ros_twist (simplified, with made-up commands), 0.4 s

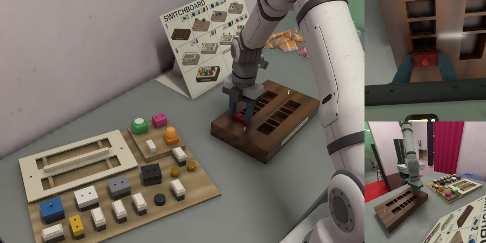R 554 -281 64, -1 0 -100, -99 -13 1, 44. Base. Camera -36 465 788, 59 -51 -62, -66 -75 -1

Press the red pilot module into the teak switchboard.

twist: {linear: {x: -0.002, y: -0.002, z: 0.007}, angular: {x: 0.00, y: -0.01, z: 0.00}}
gripper: {position: 0.059}
cmd_vel: {linear: {x: 0.000, y: 0.000}, angular: {z: 0.000}}
